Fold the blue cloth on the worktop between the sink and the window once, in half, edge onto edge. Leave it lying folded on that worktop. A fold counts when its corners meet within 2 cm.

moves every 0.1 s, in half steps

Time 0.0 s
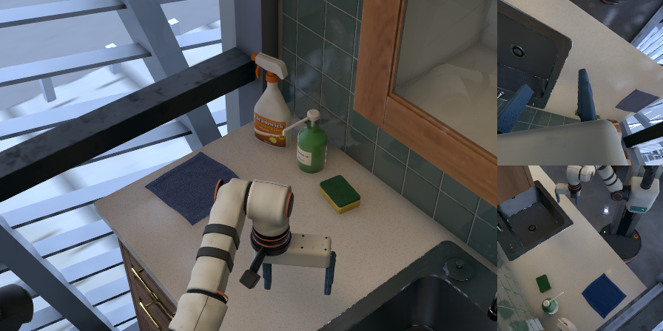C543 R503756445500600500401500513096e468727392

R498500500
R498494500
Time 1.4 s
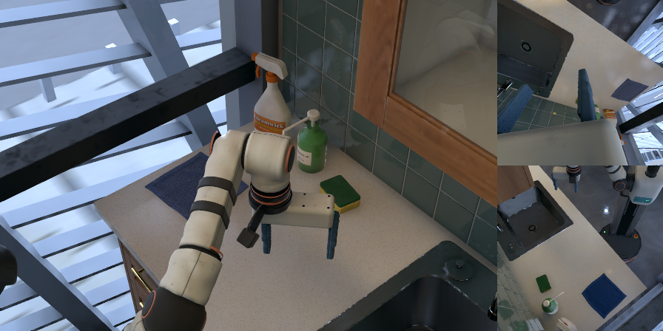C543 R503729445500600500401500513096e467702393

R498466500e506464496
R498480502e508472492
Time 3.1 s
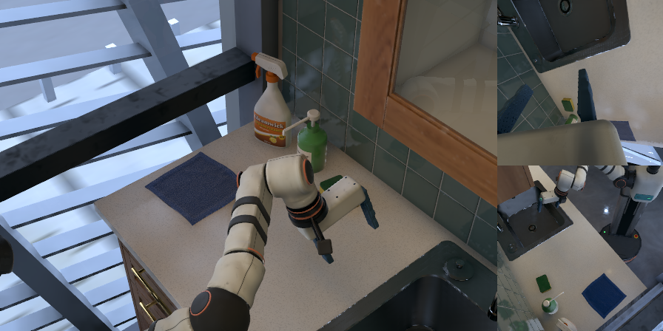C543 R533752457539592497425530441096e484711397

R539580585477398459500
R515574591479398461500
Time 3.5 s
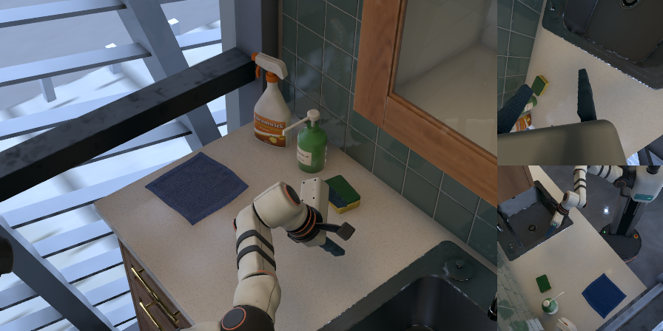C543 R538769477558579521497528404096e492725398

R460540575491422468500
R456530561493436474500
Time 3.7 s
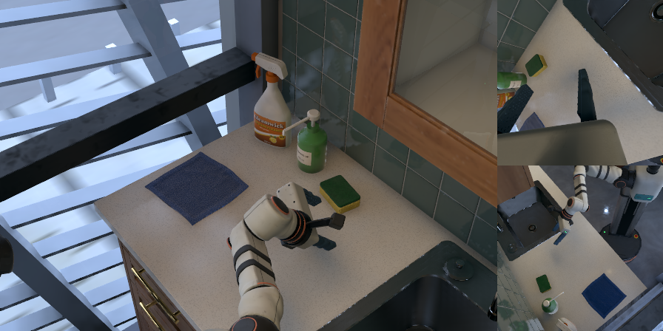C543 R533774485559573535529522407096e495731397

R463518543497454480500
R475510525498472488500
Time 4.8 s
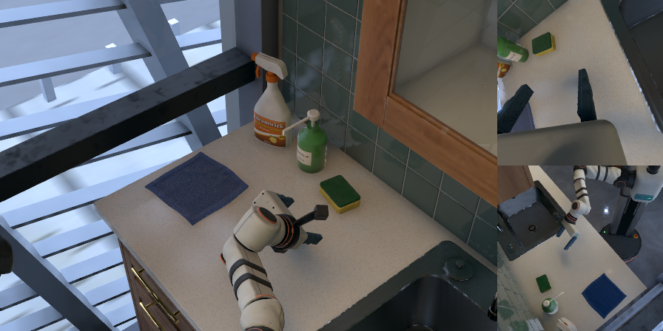C543 R528776491556568547551516416096e496736397

hold
R490500506502496502500
R467500521510488506500
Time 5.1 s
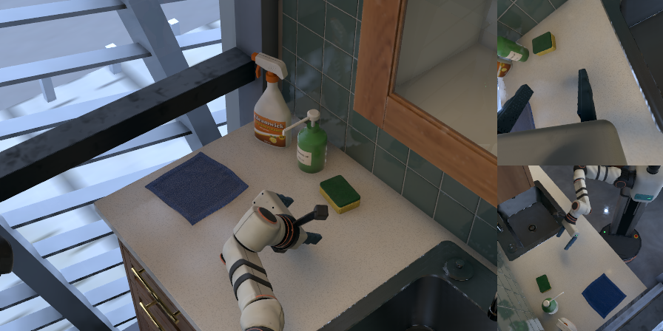C543 R527776491555568548552517416096e496736397

R449500532514480512500
R459498525512484510500
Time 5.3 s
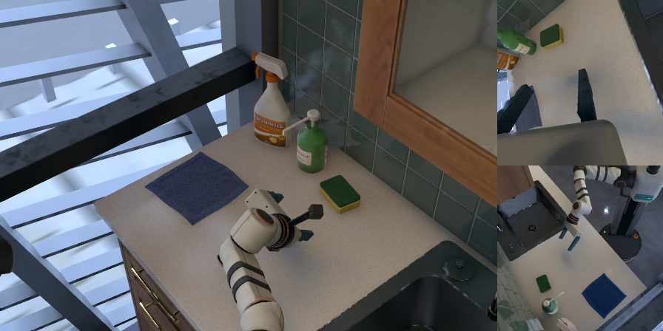C543 R524776494550568553555522420096e497738396

R480498511
hold
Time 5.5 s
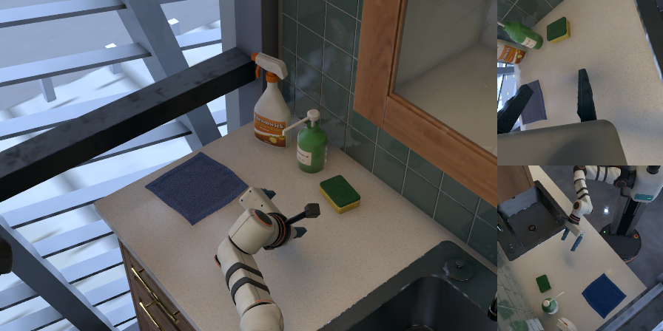C543 R520776496545567558559527424096e497738396

hold
hold
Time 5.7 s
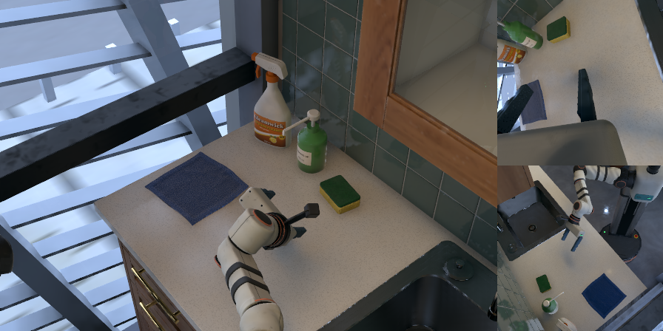C543 R520776496545568558559527424096e497738396

R500498498
R506494498502500498500
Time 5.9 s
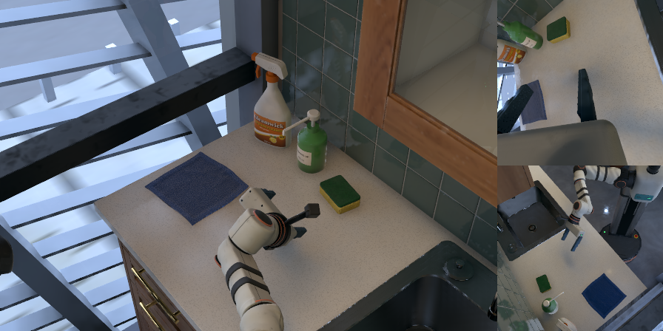C543 R520776496545567558559527424096e497738396

R516488501506502498500
R528484501508502496500
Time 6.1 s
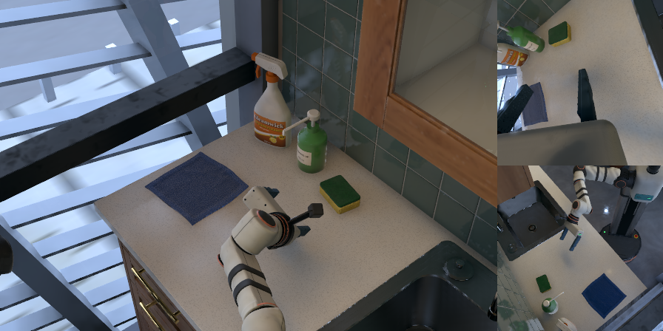C543 R523775496546565560558528424096e497741395

R538482499510504494500
R548480498514508494500
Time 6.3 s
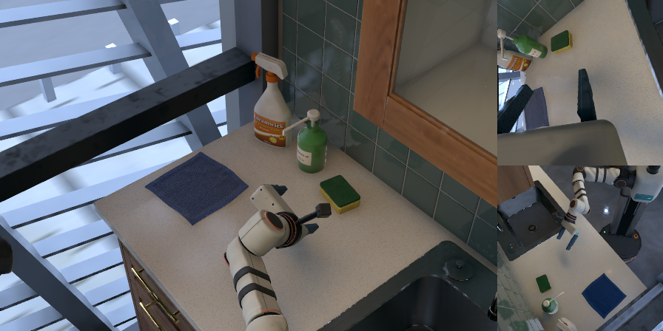C543 R528773496549562562557531424096e498745395

R556484496516508495500
R560492494514510492500
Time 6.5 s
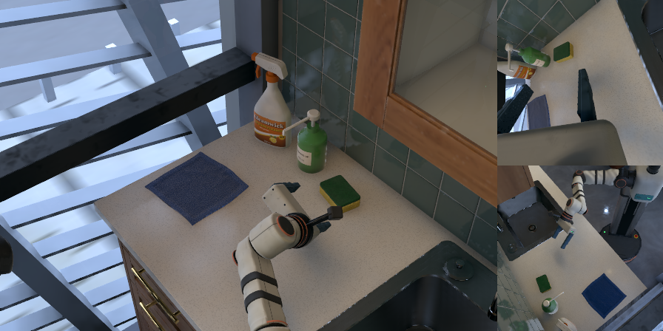C543 R534771496551557564556534424096e498753394

R558504494512512492500e493586516
R552514496510512494500e483604531
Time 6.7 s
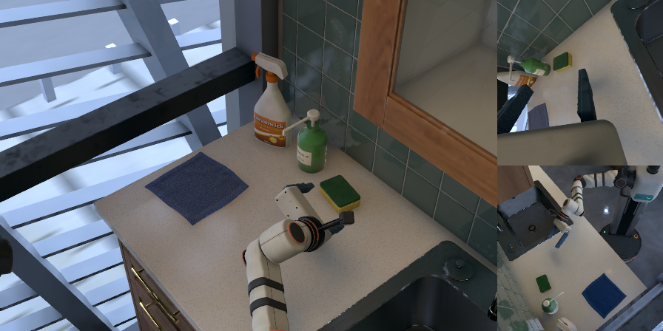C543 R539772495555554564554536424096e497761396

R542530503508512498500
R528544513504512498500
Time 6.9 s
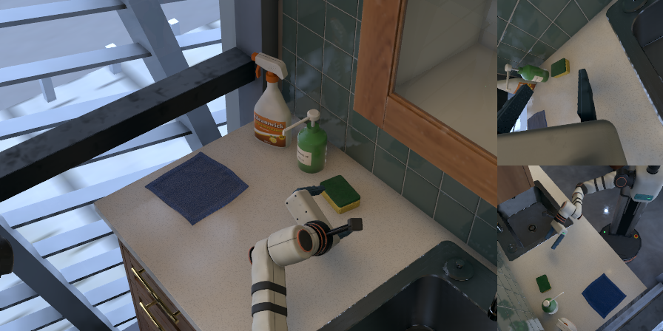C543 R545776496558552563550538422096e495772400

R509554524498508500500
R487560540494504502500
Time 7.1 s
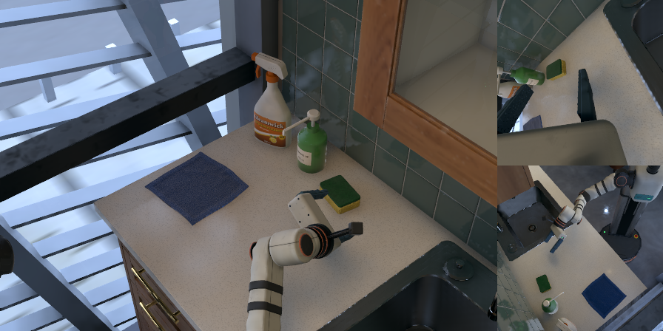C543 R546783499559553560547538420096e490782408

R464560553492500504500
R442554566490494504500
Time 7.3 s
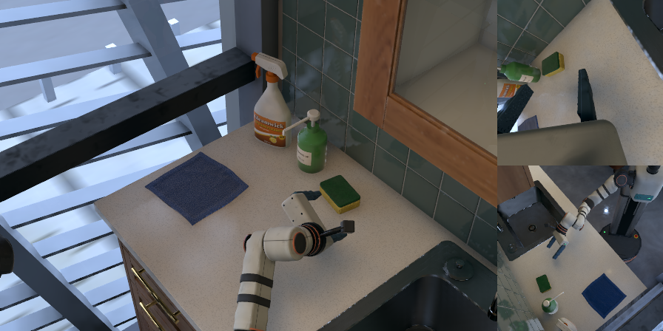C543 R542789505558556559547535419096e483788417

R426544574488490504500
R413532577486486502500
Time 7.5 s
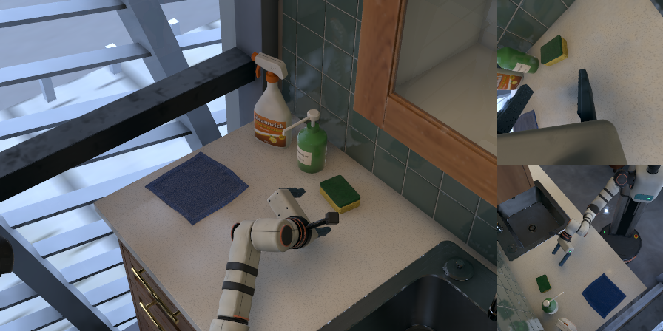C543 R533794514555560558551532420096e475791427

R405520575488484500500
R404508569488482500500
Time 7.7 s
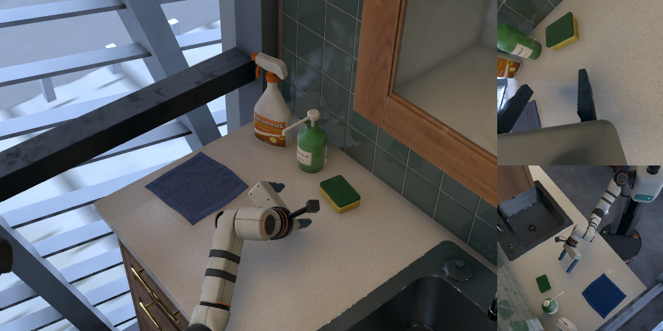C543 R522796522551563559556528422096e466792436

R410498561490482500500
R420492549492484498500
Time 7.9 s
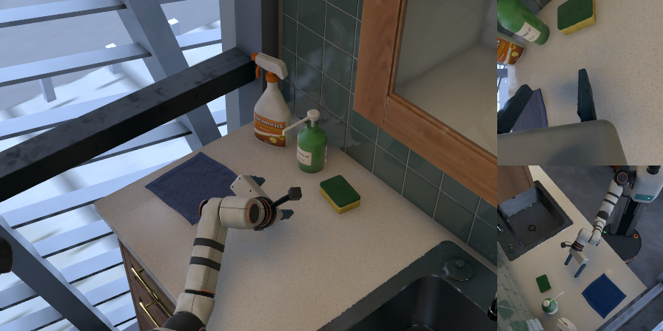C543 R513796529548565559561524425096e459791442

R433492538494486498500
R449490526496490500500
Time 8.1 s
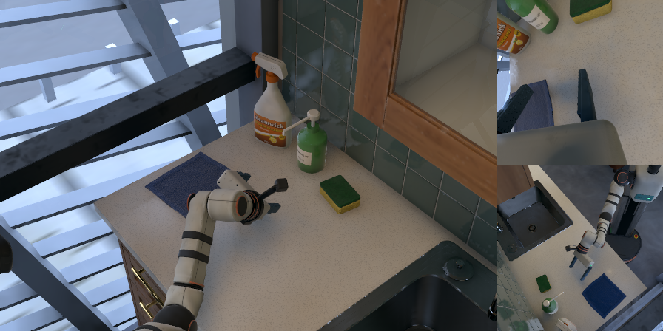C543 R506795533545566560565521427096e455789446

R469492515498494500500
hold
